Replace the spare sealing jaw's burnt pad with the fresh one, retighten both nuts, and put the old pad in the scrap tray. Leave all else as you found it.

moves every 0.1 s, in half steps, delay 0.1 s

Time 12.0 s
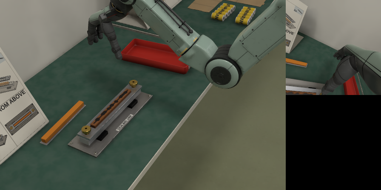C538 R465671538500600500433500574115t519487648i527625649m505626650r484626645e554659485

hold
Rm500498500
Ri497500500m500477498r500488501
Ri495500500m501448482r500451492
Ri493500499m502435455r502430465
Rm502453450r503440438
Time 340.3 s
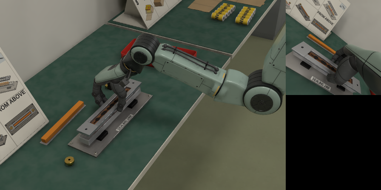C538 R469705506500600500415500552043t520525649i531586650m508586650r486551567e577670468

R500490500
R500490500
R500490500
R500490500
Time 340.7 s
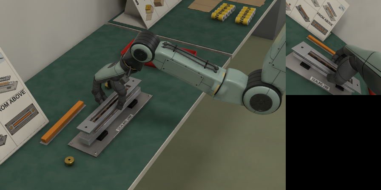C538 R469704506500600500415500552043t520525649i531586650m508586650r486551567e576669469

R500490500
hold
hold
hold
R502494502
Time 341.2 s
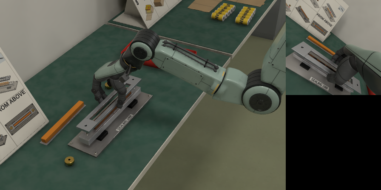C538 R469702506500600500415500552043t520525649i531586650m508586650r486551567e576669469

R504490506
R507486513
R511482517
R516480521
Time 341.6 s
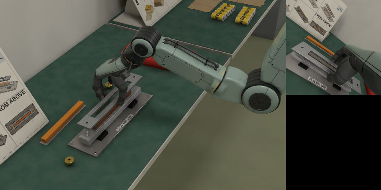C538 R471700509500600500415500552043t520525649i531586650m508586650r486551567e576669470

R524482528t502521496
R533488537
R539492543
R545498546500498498500
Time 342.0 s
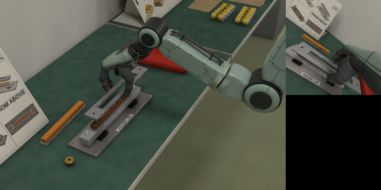C538 R478697517500600500415500552043t520524649i531586650m508586650r486551567e579670471

R546498548
R544500550500498500500
R544500552500498500500
R546500552
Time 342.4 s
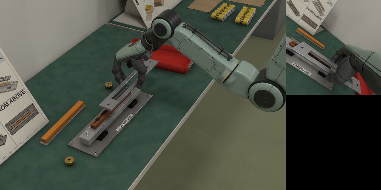C538 R488697528500600500414500550043t520524649i531586650m508586650r486551567e584671473

R548500550500498500500
R546500548
R544498548
R544498550500498498500
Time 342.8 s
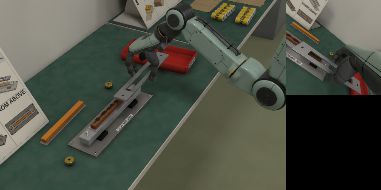C538 R498698539500600500413500550043t520524649i531586650m508586650r486551567e587671475

R544500552
R544500550
R544498548
R544498548502498500500
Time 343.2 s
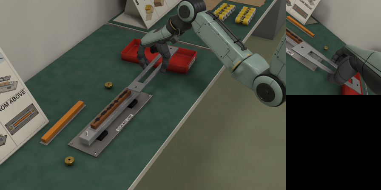C538 R508698550500600500413500549043t520524649i531586650m508586650r486551567e588671478

R546498550
R546500552500498498500
R544500552
R546500552
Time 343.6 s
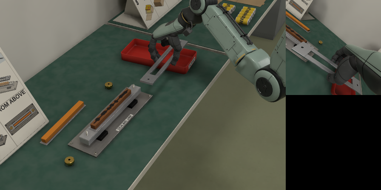C538 R518698561500600500412500547043t520524649i531586650m508586650r486551567e589670483

R546498552
R546498550500498500500
R544496550
R544498550
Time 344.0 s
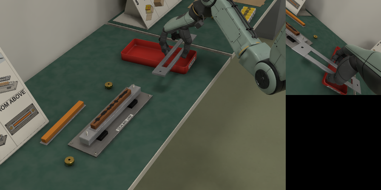C538 R528698572500600500411500546043t520524649i531586650m508586650r486551567e591668489

R542502548500498498500
R541510543
R535522537
R522532524502500500500
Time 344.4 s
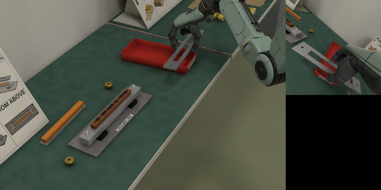C538 R537701582501600499411501545043t520524649i531586650m508586650r486551567e592666495

R511538511
R504536502
R502528500
R500518500
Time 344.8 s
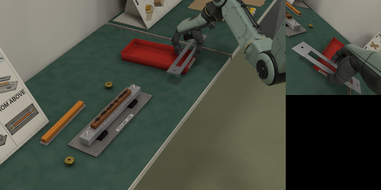C538 R539709584500600500411500545043t520524649i531586650m508586650r486551567e593667494

R500510500
hold
hold
hold
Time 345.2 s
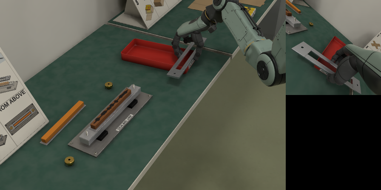C538 R539710584500600500411500545043t520524649i531586650m508586650r486551567e593667494

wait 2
R500500500
R502504500
R502504500
R500502500
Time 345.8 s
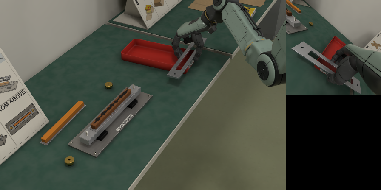C538 R539711584500600500411500545043t520524649i531586650m508586650r486551567e593667494

R500500500
R500500500
R502502500
hold
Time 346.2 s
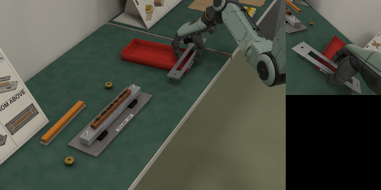C538 R539712584500600500411500545043t520524649i531586650m508586650r486551567e593667494

R500502500
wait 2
R500502500
hold
R500498500
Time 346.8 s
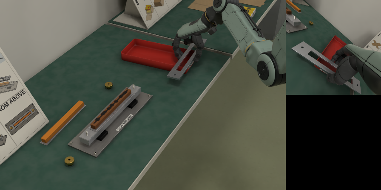C538 R539712584500600500411500545043t520524649i531586650m508586650r486551567e593667494

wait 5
R500500498
hold
hold
hold
R500500500
hold
hold
R500502500t501511498i499494499m500495498
Rt500499500i500499500m500499500
Ri500501500m500501500
hold
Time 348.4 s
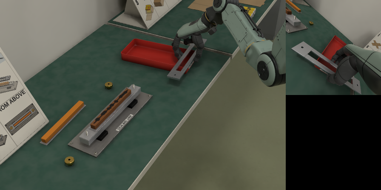C538 R539712584500600500411500545046t520522649i531587650m508587650r486551567e593667494

Rt500500499i500501500m500501500
Rt500499500i500501500m500501500
Rt500496500i500505500m500505500
Ri500504500m500504500
Rt500498500r500499503
Rt500501500r500499506
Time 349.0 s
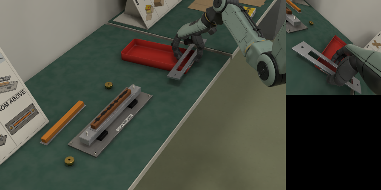C538 R539712584500600500411500545054t519519649i531592650m508592650r486551567e593667494

Rt500498500i500503500m500503500r500499506
Rt500495500i500506500m500506500r500499507
Rt500495500r500499506
Rt500497500r500499505
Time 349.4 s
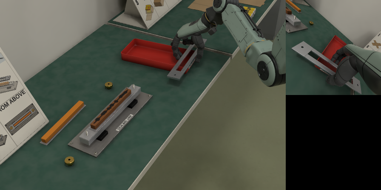C538 R539712584500600500411500545061t519516649i531596650m508596650r487550576e593667494

Rr500499503
hold
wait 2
R500494500
R498488500
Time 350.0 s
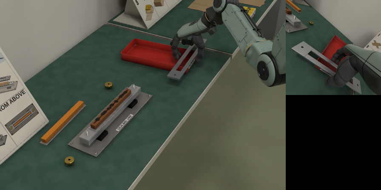C538 R539712584500600500411500545064t519514649i531597650m508598650r487548580e593667494

R500478502
R500468502
R500460500498498502500
R496454494
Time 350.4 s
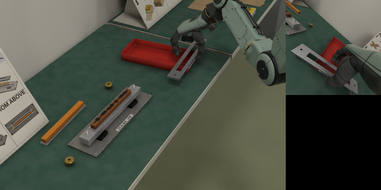C538 R539706584500600500411500545064t519514649i531597650m508598650r487548580e593667495

R485452483500500500500
R472456468
R463472455498502500500
R456488446498502500500t500501500i500499500m500499500
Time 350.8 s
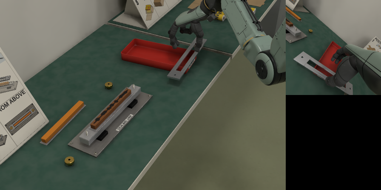C538 R535697579500600500411500545064t519514649i531597650m508598650r487548580e591667493

R452496444500502500500
R448498444t500502500i500498500m500498500
R448500444t500504500
R448502442500502500500t500501500
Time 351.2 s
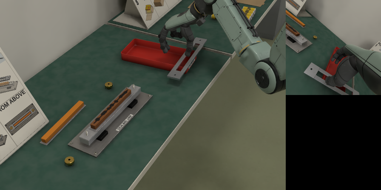C538 R524695567500600500411500546062t519516649i531596650m508596650r487548580e590669485

R448500442t500502500i500498500m500498500
R448498442498502502500t500507499i499495499m500495499r500500498
R448498444t500501500i500499500m500499500r500500501
R450500444t500506500i500497500m500497500r500500499
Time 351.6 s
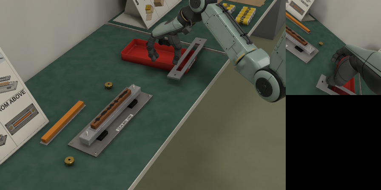C538 R512695554500600500412500548053t520521648i531593650m508593649r487548579e588670480

R450502444500502500500t500499500i500500501m500499500r500500501
R448502444t500504500i500498500m500498500r500500499
R448500444t500499500r500500501
R450500444t500501500i500498499m500499500
